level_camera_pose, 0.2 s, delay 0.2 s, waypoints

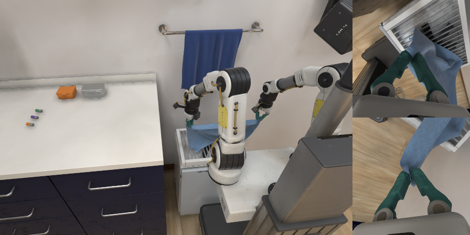R 460 706 852, -1 100 5, -79 -4 61, 2. L 79 716 806, -2 100 5, 62 -3 79, 2. Camera 1523, 1 64 77, 100 -1 0
R615677463499600505421496561002 L520679452498600505562497579002

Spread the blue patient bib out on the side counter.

R609662464493598519422483560004 L513662453492598518562491578005
